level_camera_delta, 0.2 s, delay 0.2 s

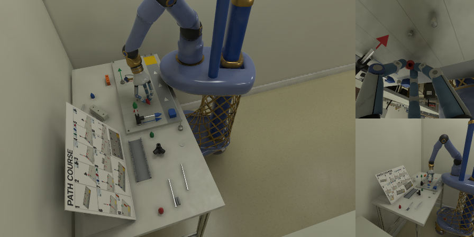R -160 818 827, 26 92 -30, 76 0 65, 10, tips 0 -28 146, 5 2 148, -5 1 147. Base. Camera 868, -1 77 64, 100 1 0

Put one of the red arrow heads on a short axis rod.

R499507500500500500502t500509497i485492491m515494491
